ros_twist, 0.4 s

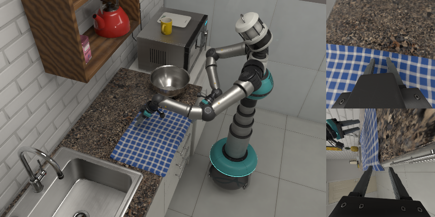R 296 273 911, 44 80 -41, -19 -36 -91, 48. L 579 447 955, 54 11 -83, 22 -98 1, 34. Camera 8 1523 2241, 25 -67 -70, -93 -36 0

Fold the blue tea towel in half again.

right_twist: {linear: {x: 0.019, y: 0.037, z: 0.004}, angular: {x: 0.00, y: 0.00, z: 0.00}}
right_gripper: {position: 0.000}
left_twist: {linear: {x: 0.017, y: -0.173, z: 0.004}, angular: {x: -0.01, y: 0.13, z: -0.33}}
left_gripper: {position: 0.034}
